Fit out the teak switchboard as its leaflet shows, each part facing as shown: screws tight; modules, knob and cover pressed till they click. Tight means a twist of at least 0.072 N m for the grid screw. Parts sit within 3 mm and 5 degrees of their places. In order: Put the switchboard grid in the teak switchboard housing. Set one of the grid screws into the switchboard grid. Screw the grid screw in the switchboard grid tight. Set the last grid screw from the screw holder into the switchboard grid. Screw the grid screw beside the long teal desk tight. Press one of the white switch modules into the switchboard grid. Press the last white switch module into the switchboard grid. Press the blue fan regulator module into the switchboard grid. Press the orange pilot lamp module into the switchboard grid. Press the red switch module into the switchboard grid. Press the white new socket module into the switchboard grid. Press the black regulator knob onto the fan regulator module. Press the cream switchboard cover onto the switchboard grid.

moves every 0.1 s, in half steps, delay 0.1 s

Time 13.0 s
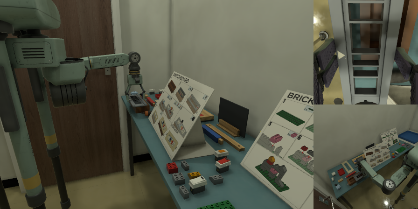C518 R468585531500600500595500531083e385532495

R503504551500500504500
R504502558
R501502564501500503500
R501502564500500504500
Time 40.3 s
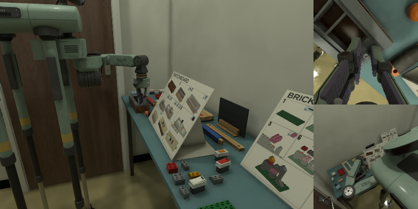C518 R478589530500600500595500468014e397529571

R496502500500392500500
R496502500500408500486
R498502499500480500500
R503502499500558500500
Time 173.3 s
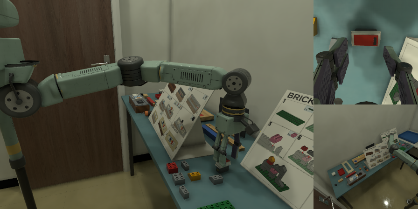C518 R558590383500600500590500545054e478527425

R500522500
R500512500
R500506500
hold
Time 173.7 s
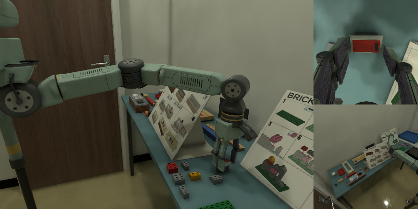C518 R558594383500600500590500544054e478529426

R500500500500500500476
hold
hold
hold
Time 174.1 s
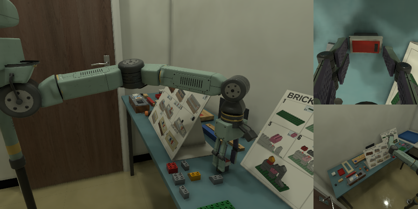C518 R558594383500600500590500545050e478529426

hold
hold
hold
hold
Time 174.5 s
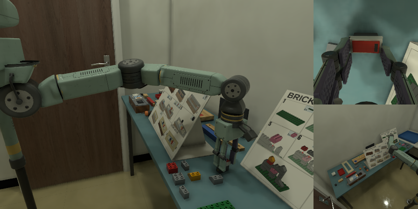C518 R558594383500600500590500544044e478529426

R500478500
R500454500
R498424499
R488412496
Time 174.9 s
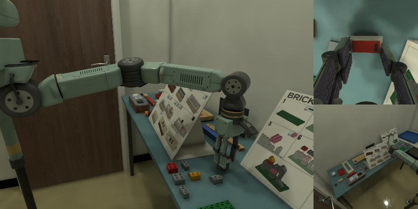C518 R558590383500600500590500545044e478527426

R458418485
R425438475
R396466471
R379486478
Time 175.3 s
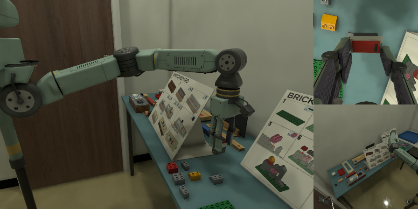C518 R550574381501600500590499544044e474517430

R379500512
R388502552498502504500
R410502591
R431500613498502504500
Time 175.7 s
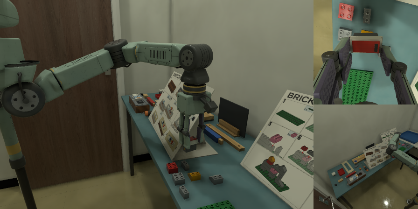C518 R526572383502600501590498544044e461512447

R444502622500504504500
R447502626501504503500
R448502624
R448500624500502500500
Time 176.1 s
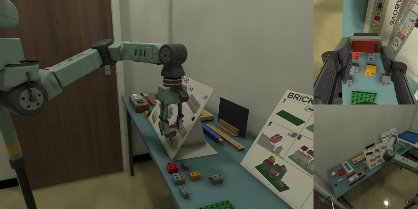C518 R513572407500600500591500542044e442512464

R448502624
R448502624501504503500
R448500624501504503500
R448500624
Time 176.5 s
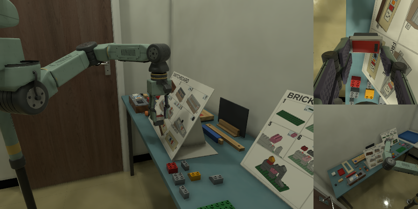C518 R502572433500600500592500540044e422514475

R449500622500502500500
R448500624502504501500
R447500621
R449500622502502501500
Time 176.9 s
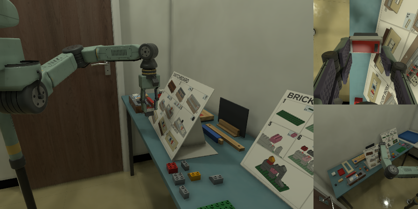C518 R491572459500600499593500538044e403518480

R449500622
R448500624502502501500
R448502624502504501500
R449502622
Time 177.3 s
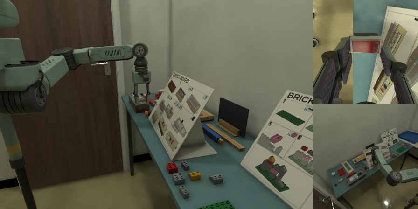C518 R481572486500600499593500536044e391520481

R447500621500502500500
R447500626503502499500
R448500624503504499500
R452500624
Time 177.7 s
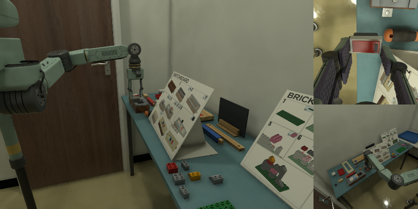C518 R470572511500600499594500534044e386523481

R466500622502502501500
R489502618502502501500
R531502588
R563506548
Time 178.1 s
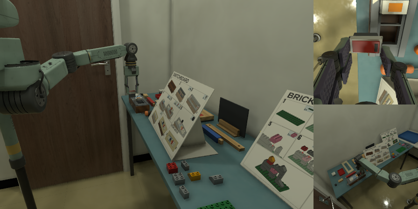C518 R463573537500600498595500532044e393525482

R557516520
R534524508
R513518505
hold
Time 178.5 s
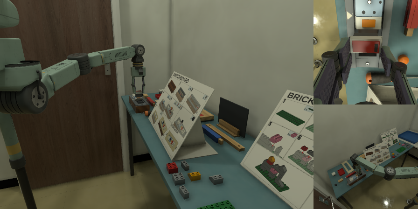C518 R472576544500600500595501532044e408526481

hold
hold
R501500498
hold
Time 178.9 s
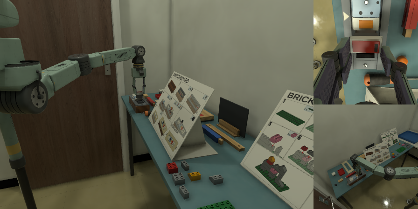C518 R473576544500600500595500532044e409527481

R501508498
R500526500
R500536500
R500536500
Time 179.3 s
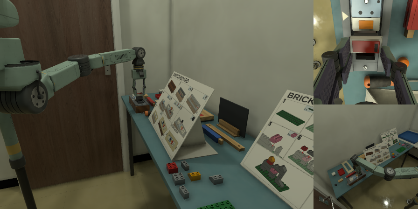C518 R473580544500600500595500532044e408528481

R500530500
R500530500
R500528500
R500522500
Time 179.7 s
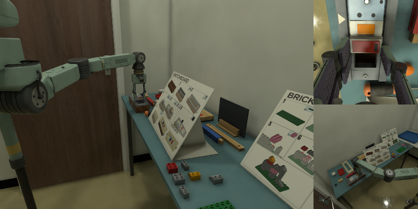C518 R473587544500600500595500532044e407531482

R501514498
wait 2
R500504500
R500498500
hold
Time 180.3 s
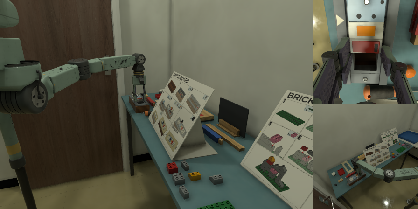C518 R473588544500600500595500532044e407533482

hold
R501498498500502500514
hold
hold
R500498500500500500500
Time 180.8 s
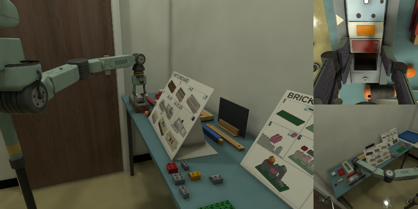C518 R473588544500600500595500531048e406532482

hold
hold
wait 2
R500488500
R500474500
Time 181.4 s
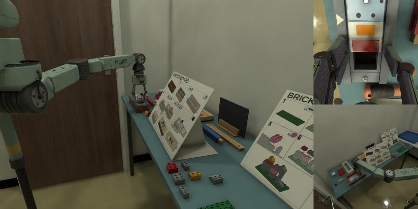C518 R473587544500600500595500531058e406532482

R500460500
R500456500
R500462500
R500474500
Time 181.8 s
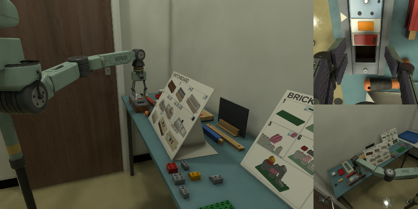C518 R473580544500600500595500531058e407529482

R500488500
R500496500
hold
hold
hold
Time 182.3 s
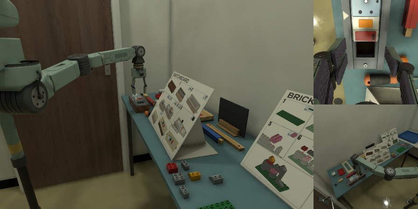C518 R473577544500600500595500531058e408527481

B501502500
B504506500
B507512500
B511517500
B514522501
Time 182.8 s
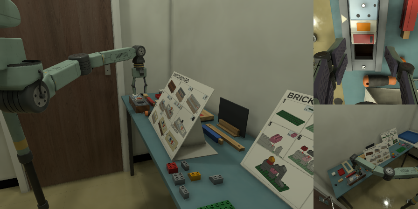C518 R473577546500600500595500531058e409527484

B516526501
B518529501
B521533500
B523536500
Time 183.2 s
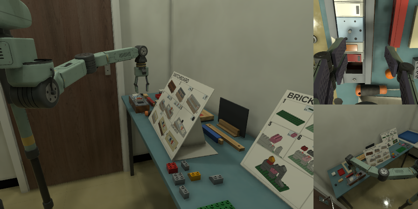C518 R476577559500600500595500532058e412527496

B524539501
B526542501
B527543501
B527544501
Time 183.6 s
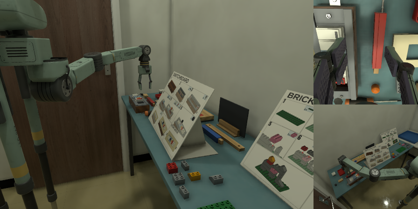C518 R481577578500600500595500532058e416527515

B528544501
B528545501
B528544501
B527544501
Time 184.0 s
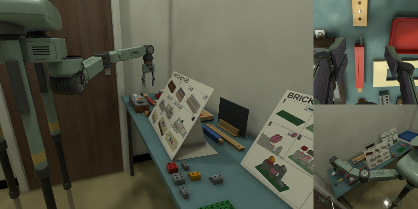C518 R486577599500600500595500532058e422527536

B526541501
B524539501
B523537500
B521533500
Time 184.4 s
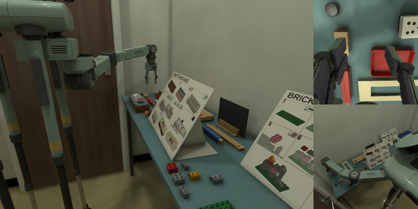C518 R490577620500600500595500532058e426527557

B519530501
B516526501
B513522500
B510516500
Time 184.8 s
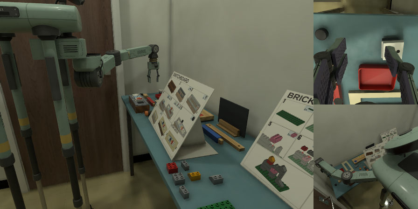C518 R494577635500600500595500532058e430527571

B507511500
B505507500
hold
hold
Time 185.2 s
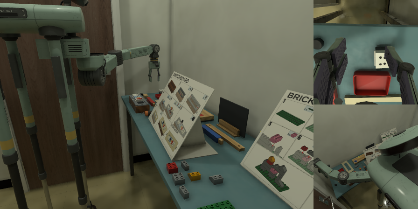C518 R495577641500600500595500532058e431527578

hold
hold
hold
R514502491500498500506
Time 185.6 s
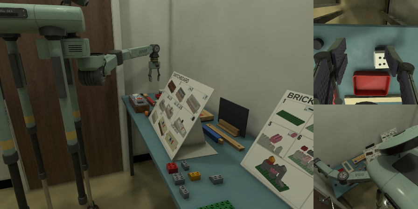C518 R495577641500600500595500532058e431527578

R528502481
R548504469500496500500
R558508463500494500500
R558518463500494500500
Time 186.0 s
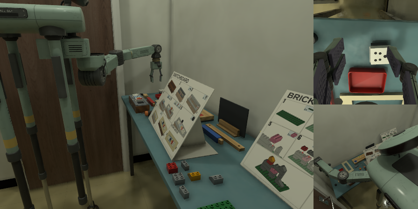C518 R501577637500600500594500534064e434527577

R545530470500494500500
R531540480
R517542489
R507538495
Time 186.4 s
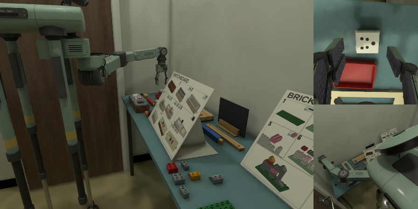C518 R510583631500600500593500538064e438530577

R503532499
R499516502
R500506500
hold
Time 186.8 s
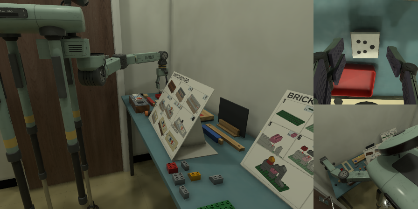C518 R511589630500600500593500538064e438533577

hold
R500510500
R499522497498498499500
R499526497
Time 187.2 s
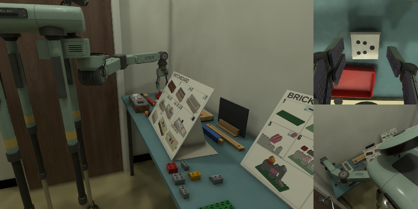C518 R511591630500600500593500538064e438533577

R500522500
R500512500
hold
hold
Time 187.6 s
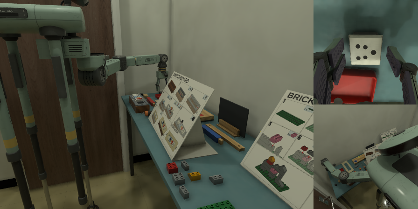C518 R511595630500600500592500539064e438535578

R500500500500500500466
hold
hold
hold
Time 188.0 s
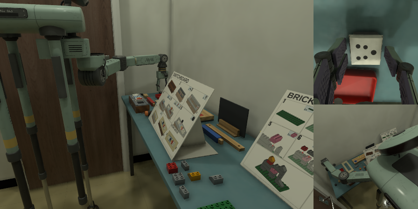C518 R511595630500600500592500539053e437535578

hold
hold
hold
hold
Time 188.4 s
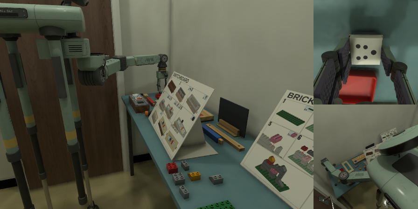C518 R511595630500600500592500539044e437535578

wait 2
R500480500
R500456500
R498428499
R497414492
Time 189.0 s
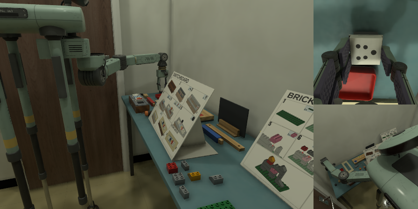C518 R511591630501600500592500539044e438533577

R486420467
R476434438499502502500
R463462411
R457484389498504499500
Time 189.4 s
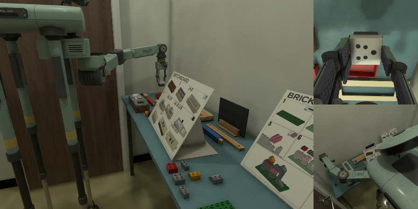C518 R509574623500600500592500538044e431525577

R451500379
R453500380497504501500
R453500378
R453500378
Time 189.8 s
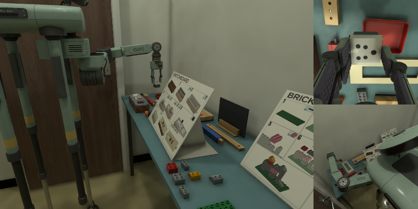C518 R499572600501600501593499536044e411522577

R453502380496502500500
R452502377496504500500
R452500377497504501500
R453500380
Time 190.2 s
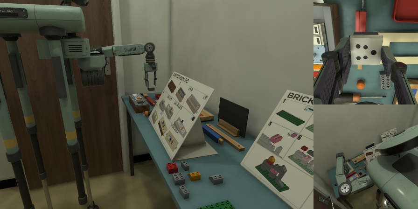C518 R489572575501600501594499534044e398520575

R455500379497504501500
R455502384
R460504400
R469508418497502501500
